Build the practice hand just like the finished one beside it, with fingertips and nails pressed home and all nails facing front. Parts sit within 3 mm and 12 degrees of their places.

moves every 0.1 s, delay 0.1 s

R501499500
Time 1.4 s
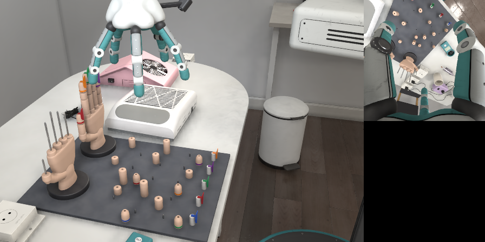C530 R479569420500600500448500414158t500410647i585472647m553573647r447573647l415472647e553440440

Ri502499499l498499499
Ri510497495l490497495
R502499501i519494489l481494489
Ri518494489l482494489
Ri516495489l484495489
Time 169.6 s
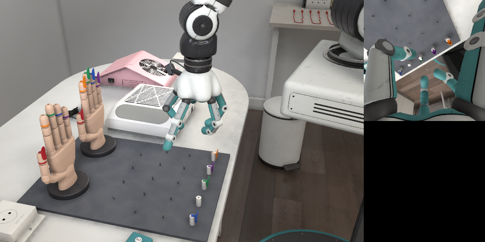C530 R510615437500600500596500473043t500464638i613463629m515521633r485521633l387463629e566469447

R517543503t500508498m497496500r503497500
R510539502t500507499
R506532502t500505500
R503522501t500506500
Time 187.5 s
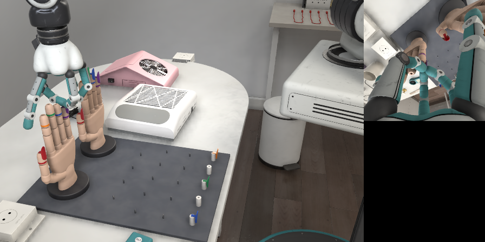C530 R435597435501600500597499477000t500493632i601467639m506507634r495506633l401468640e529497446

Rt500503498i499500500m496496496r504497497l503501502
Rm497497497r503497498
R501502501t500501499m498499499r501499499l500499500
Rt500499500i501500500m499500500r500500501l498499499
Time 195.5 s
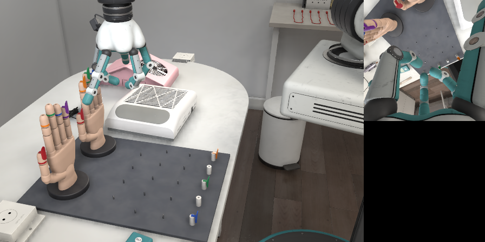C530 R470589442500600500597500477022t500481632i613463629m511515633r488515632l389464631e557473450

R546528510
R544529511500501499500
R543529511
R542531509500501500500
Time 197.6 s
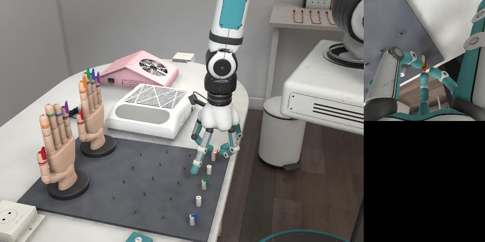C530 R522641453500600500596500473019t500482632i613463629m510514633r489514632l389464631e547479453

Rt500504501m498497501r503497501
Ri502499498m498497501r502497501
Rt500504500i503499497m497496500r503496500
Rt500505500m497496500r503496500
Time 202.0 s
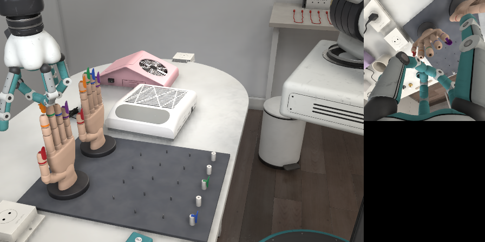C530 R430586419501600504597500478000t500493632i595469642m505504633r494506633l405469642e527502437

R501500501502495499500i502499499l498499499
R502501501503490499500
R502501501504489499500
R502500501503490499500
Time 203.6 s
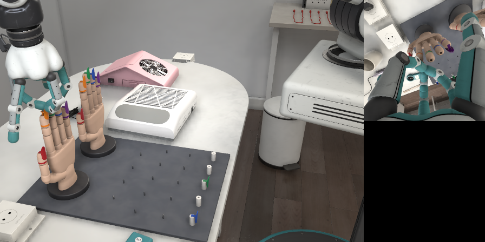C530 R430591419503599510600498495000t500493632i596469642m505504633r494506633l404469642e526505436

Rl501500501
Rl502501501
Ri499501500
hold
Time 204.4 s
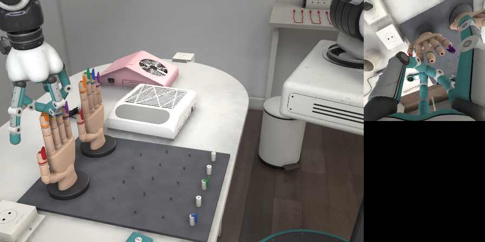C530 R430592419503599510600498495000t500493632i593470643m505504633r494506633l407470643e526505436

R501502500l502501501
R501503500
R501504500
R501504500
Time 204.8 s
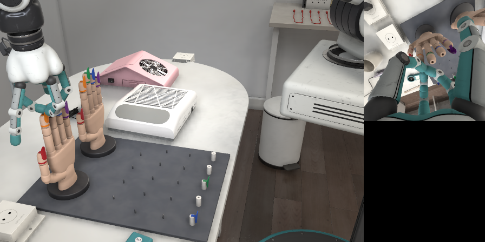C530 R430592419503600509600498494000t500493632i591470644m505505633r494506633l409470644e525506436

R501504500500500499500r504496497
Rt500501499m498498499r502498498
R501503500t500500501m500499500r501500500
Rt500499500m500501500r500501500
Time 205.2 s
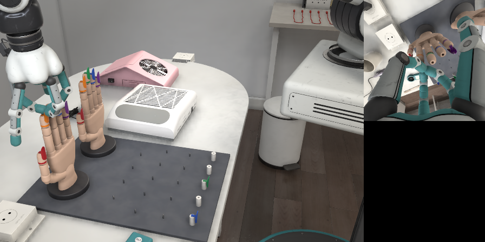C530 R430593419504600509600497494000t500493632i591470644m505505632r494506633l409471644e525507436

hold
Rt500498500m501502501r499501500
Rt500498500
Rt500495500i501500499m503506502r497504499l499499499
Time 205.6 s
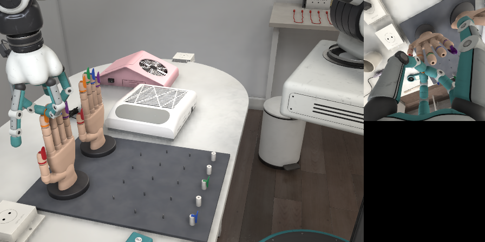C530 R430593419504600509600497494002t500492632i591470644m506505631r493508634l409471644e525507436

Rt500492500i511497494m506510502r496506499l489496493
Rt500490501i516495490m507512501r496507499l485495491
Rt500490502i515495490m503506500r498505500l485495490
Rt500492502i511496491l489497492
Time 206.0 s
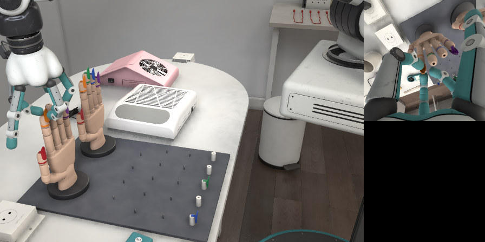C530 R430594419504600509600497494020t500484631i603466637m512515633r489514632l397466638e525507436

Ri507498494m499499500l492498494
Rt500498501
Rt500502500l498499498
Rt500503500l498499498
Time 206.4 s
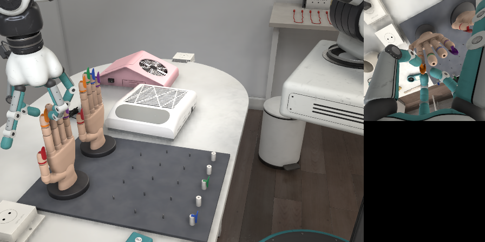C530 R430594419504600509600497494024t500478633i611464630m511516633r489515633l389464631e525507436

Ri501500499
Rt500503499
hold
Rt500503499
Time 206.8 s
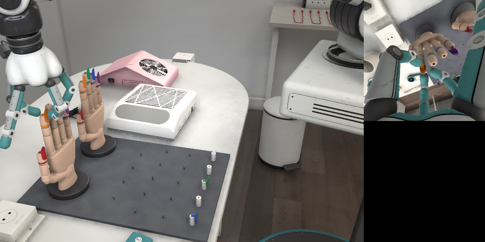C530 R430594419504600509600497494023t500479633i612464629m511515633r489515633l387463629e525507436

R502494500
R503485500t500503498
R505479499t500502499
R510478498t500499500
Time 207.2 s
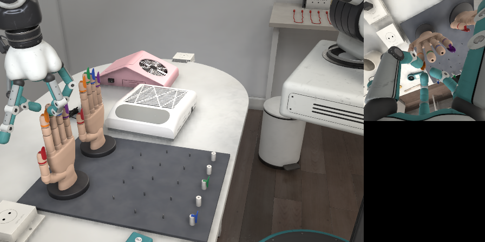C530 R430590419503600509600497494021t500482632i613464629m511515633r489515633l387463629e525506436

R521484495499501500500
R535494491498502501500
R546505488497503501500
R550512486496504501500
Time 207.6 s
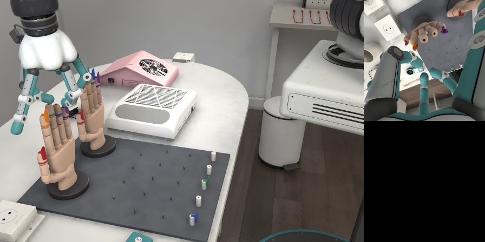C530 R441585416503600507600498492022t500481633i613464629m511515633r489515633l387463629e533495436

R550516486496504501500
R549518488496503501500
R548520488497503501500
R547522487498504501500
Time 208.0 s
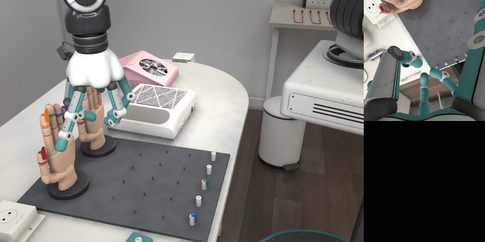C530 R462593409501600501599499487022t500481633i613464629m511515633r489515633l387463629e546482436

R546525486499504500500
R545527485499503500500
R544528486499503500500
R544529489500504500500
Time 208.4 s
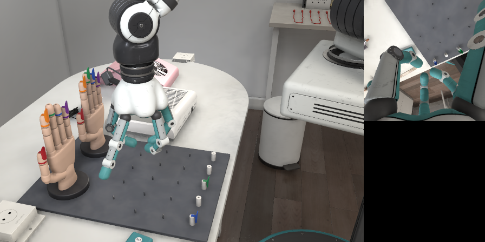C530 R482605402500600500598500482022t500481633i613464629m511515633r489515633l387463629e554477434

R542532490500504500500
R539535489500503500500
R535537490500503499500
R530539492499503499500
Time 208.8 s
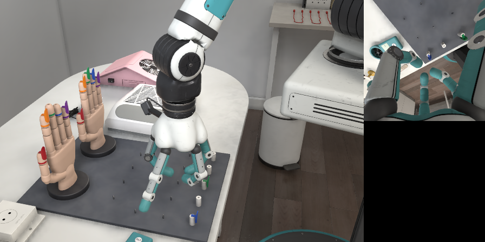C530 R499620397500600500597500476022t500481633i613464629m511515633r489515633l387463629e556477429

R521538495499502500500
R512536497
R505529499
R501520500
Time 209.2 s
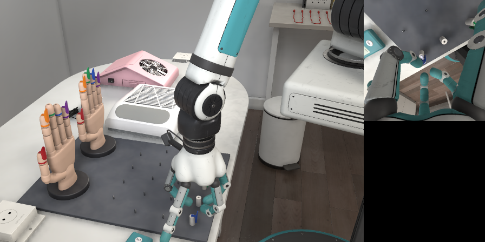C530 R507637395501600500597500474022t500481633i613464629m511515633r489515633l387463629e550484422

R500510501
R500503501
hold
hold
R500499500t500502500m499499500r501498500
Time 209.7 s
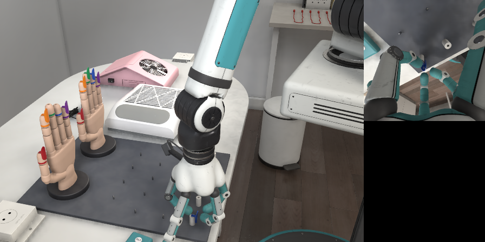C530 R507641395500600500597500474022t500481633i613464629m511515633r489515633l387463629e547488420

R499499500t500505500m497496500r503496500
Rr503496500
Rt500505500m497496500r503496500
Rt500505500m497496500r503496500
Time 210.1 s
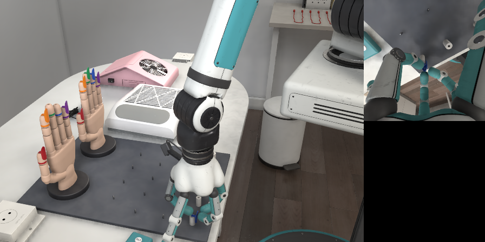C530 R506641395500600500597500474014t500485633i613464629m509512633r491512633l387463629e546488420

Rt500505500m497496500r503496500
Rt500505500m497496500r503496500
Rt500505500m496496500r504495500
Rt500505500m496495501r505495501
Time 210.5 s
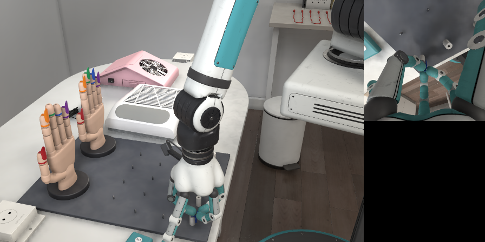C530 R506641395500600500597500474003t500492633i613464629m507508634r493508634l387463629e546488420

Rt500500499m498499498r502499498
Rt500502498i498500502m497498496r503498496l502501501
Rt500503496i494501505m497497494r504498494l505502505
Ri494502505m497497496l506502505
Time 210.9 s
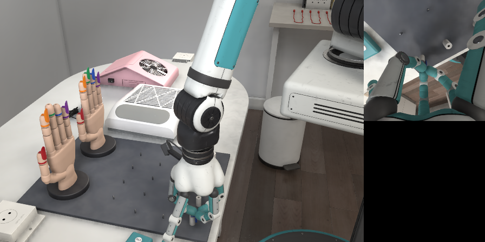C530 R506641395500600500597500474000t500493632i612464630m506507634r494505633l389464630e546488420

Ri494502505m496496497r504497497l506502505
R501498500t500503498i494502505l508502506
R501493501i494502505l504501503
R500486501i494502504
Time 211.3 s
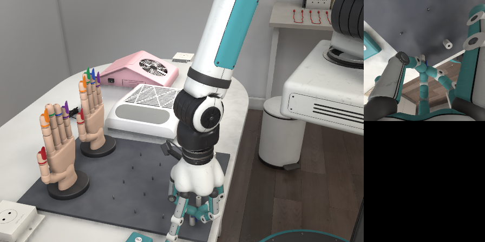C530 R506641395500600500597500474000t500493632i604466636m506506633r495506633l400467640e546488420

R496479503500501500500i494502504
R491474505i494502504
R481468509i494502504
R473464513
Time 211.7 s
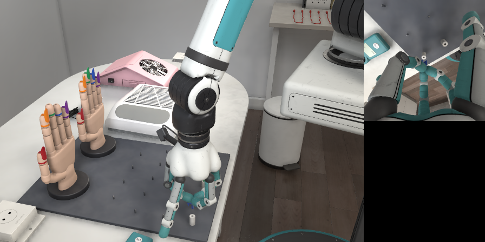C530 R503631396500600500596500473000t500493632i597468641m506506634r495505633l401468641e550483423

R468464517500501500500
R466465518
R464466518
R463466518501501500500
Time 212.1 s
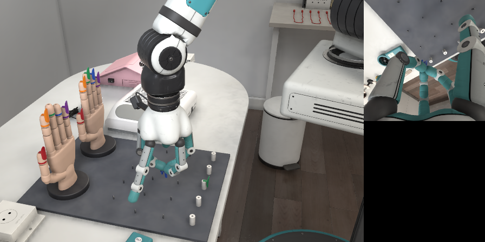C530 R489615403500600499596500472000t500493632i594469643m506506633r495505633l401468641e553479431

R463468519
R464470519500501500500
R464472519
R464472519500501501500
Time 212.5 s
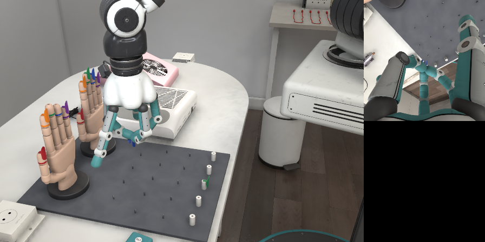C530 R472602412501600499596499471000t500493632i594469643m506506633r495505633l401468641e551478437

R463472519500501501500
R462472519
R460474520499501500500
R459476519
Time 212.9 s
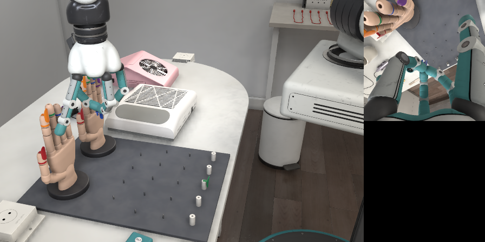C530 R455590420500600499595499470000t500493632i594469643m506506633r495505633l401468641e546481441

R460480518499501501500
R463485516
R471493513
R479501510t500503498m496497495l498500499
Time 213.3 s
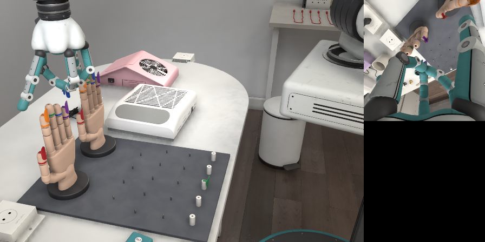C530 R438583428500600498595499469000t500493632i594469643m506506633r495505633l401468640e536489444

R489507506
R496510503500501501500
R500506501
hold
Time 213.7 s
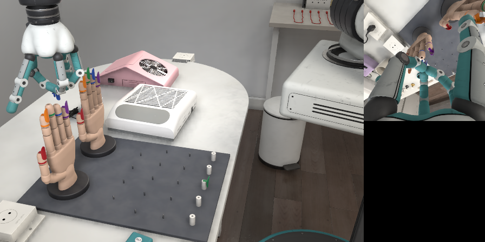C530 R433586430500600498595500468000t500493632i594469643m506506633r495505633l399468640e531495444

hold
R503501498
R503505496
R502507497
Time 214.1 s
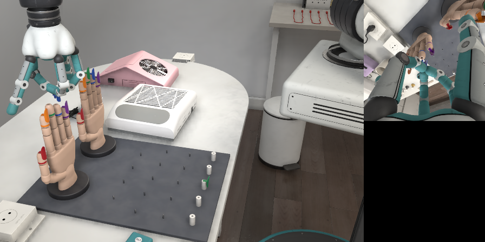C530 R433587430499600498595500468000t500493632i594469643m506506633r495505633l399468639e531495444

R502508499
R502507500
R502506500
Rt500502499i501500499m497497497r502498498l499499499
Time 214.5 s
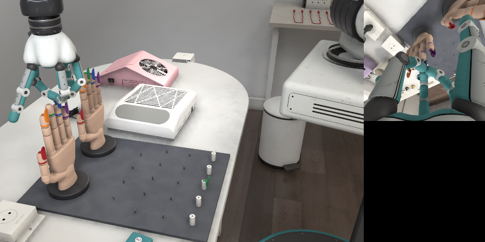C530 R433591429499600498595500468000t500493632i594469643m506506633r495505633l399468639e530496444

Ri502499498l498499498
hold
Ri503499498l499500499
Rl502500501
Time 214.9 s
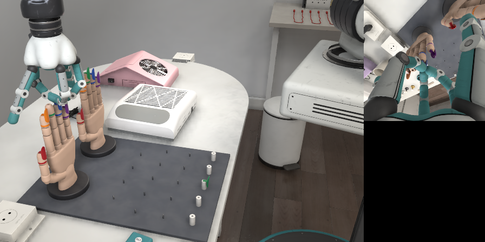C530 R433591429499600498595500468000t500493633i595469642m506506633r495505633l398467638e530496444

R501500501499503501500
R501501501497507501500i502500499l503501502
R501502501
R502503501
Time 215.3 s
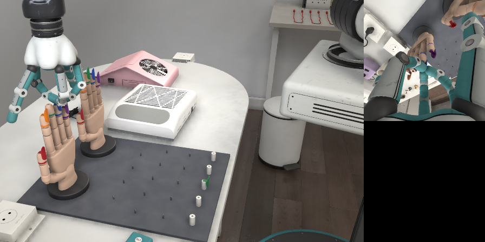C530 R433592429498600495593500462000t500493633i597468641m506506633r495505633l400467639e530496444

R502503500
R501504500i499500501r503498498l502501501
Ri497501501m496497496l503501501
Rm497497498r502498499
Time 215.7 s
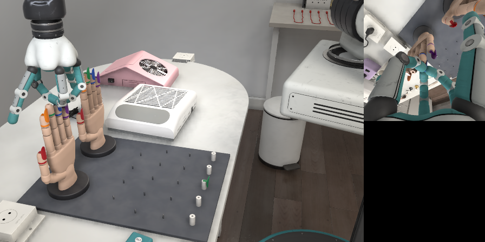C530 R433593429498600495593500462000t500493633i598468641m506506633r495505632l402468641e530496444

Rt500501500i500500499m499499500r501499500l499500500
R502502500t500499500i503499499m500500501r500500501l497499499
Rm500501500r500501500
Rt500499500r499501500
Rt500499500m501501499r499502500
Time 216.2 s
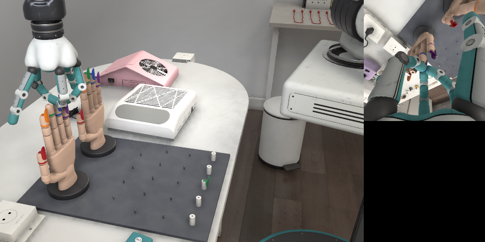C530 R433593429498600495593500462001t500492633i598468640m507506634r495505632l401468640e530496444

Rt500496500m501503499r498503500
Rt500491500i505498497m503505499r497506500l496498497
Rt500486501i509497493m504508500r495508500l491497493
Rt500487501i509497493m503506500l490497492
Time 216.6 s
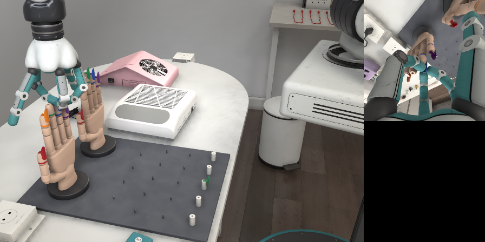C530 R433593429498600495593500462007t500489631i600468640m508509632r493509632l400468640e530496444

R501499501t500491501i504499496l491497493
Rt500495501i504498496l494498495
Rt500502500
Rt500505500i505498496
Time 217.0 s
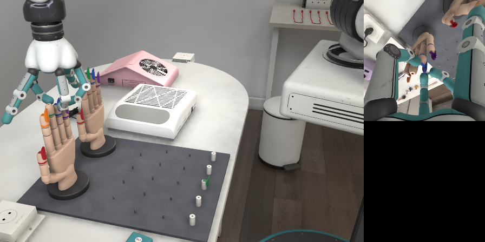C530 R433594429498600495593500462025t500476632i604466637m511515632r489515632l389464631e530496444

Rl499500499
Ri505499496
Ri504499496
Ri503500498
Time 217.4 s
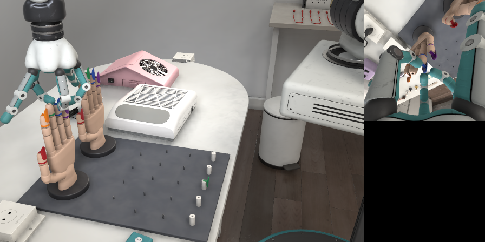C530 R433593429498600495593500462022t500481632i607465634m511515632r488515632l388464630e530496444

Ri505499495l498499498
Ri504499496
Ri504499496
R502494500i502499498l500500499
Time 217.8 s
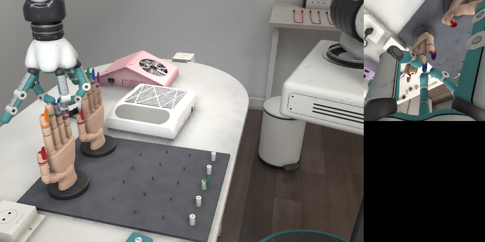C530 R433593429498600495593500462022t500481632i611464630m511515632r488515632l387463629e530496444

R502485500
R505479500l500500499
R510478500l498499498
R522484500l498499498
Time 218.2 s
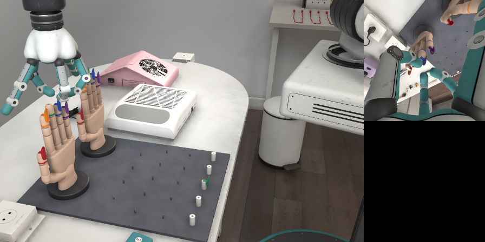C530 R434587429498600495593500462022t500481632i613463629m511515632r488515632l391464632e532494444

R537494499501499500500
R549504499502498499500l496499496
R553511499502498499500l496499496
R553516498502498499500
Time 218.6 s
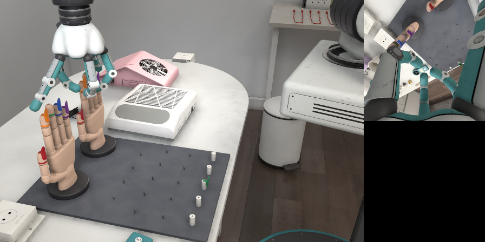C530 R451587428499600497593500464022t500481632i613463629m511515632r488515632l390464632e542483445

R551519498502498499500
R550521497502498499500l497499498
R549523496501498499500
R548525497500498499500
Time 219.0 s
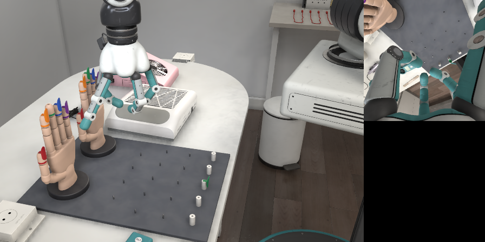C530 R473596427500600500594500467022t500481632i613463629m511515632r488515632l389464631e554475444

R547525497500498499500
R546526497500498500500l499500499
R546530497500498500500
R544533498500498500500
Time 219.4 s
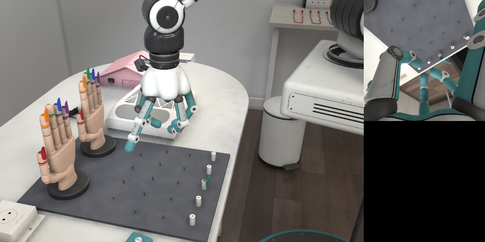C530 R493608425500600500595500469022t500481632i613463629m511515632r488515632l388464629e561471443

R541536499500498500500
R537538500500498500500
R532540500500498500500
R523540500
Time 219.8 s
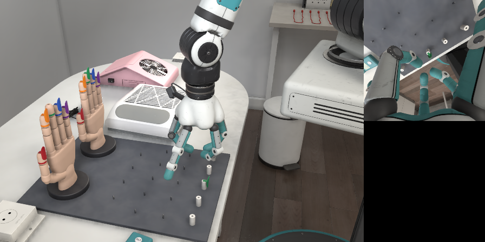C530 R510624424500600500596500472022t500481632i613463629m511515632r488515632l387464629e559473440

R513537500
R506529500
R501518500499500500500
R500509500
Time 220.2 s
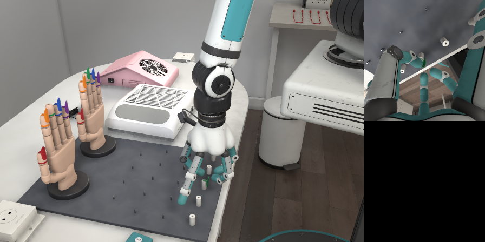C530 R515639424500600500596500473022t500481632i613463629m511515632r488515632l387464629e549480435

R501503500
hold
hold
R500499500t500502500m499499500r501499500
R499500500t500505500m497496500r503497500
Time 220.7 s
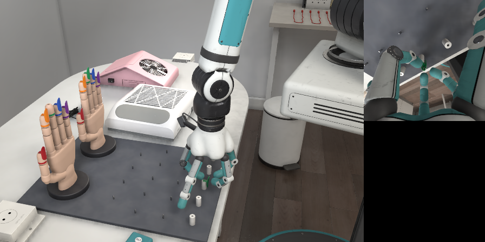C530 R515641423500600500596500473022t500481632i613463629m511515632r488515632l387464629e546482435

hold
Rt500505500m497496500r503496500
Rt500505500m497496500r503496500
Rt500505500m497496500r503496500
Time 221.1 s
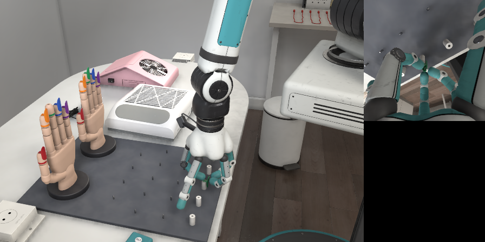C530 R514641423500600500596500473013t500486632i613463629m509512633r491512633l387464629e546482435

Rt500505500m497496500r503496500
Rt500505500m496496500r503496500
Rt500505500m496495501r504496500
Rt500504500m495495501r505495501
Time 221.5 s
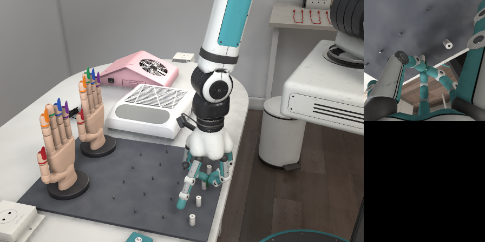C530 R514641423500600500596500473003t500492633i613463629m507507634r493508633l387464629e546482435

Rt500501498i499500501m497499497r503499497l501500501
Rt500503496i495502504m497497494r502498495l504501504
Ri494502505l506502505
Rt500502498i494502505m498498497r502499498l506502505
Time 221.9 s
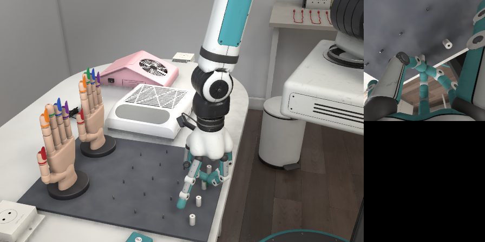C530 R514641423500600500596500473000t500493633i611464630m505506634r494506633l388464630e546482435

R501498500i494502504r501500499l506502505
R501492500i494502504l506502505
R500485500i495501504l506502504
R496478501r502498498
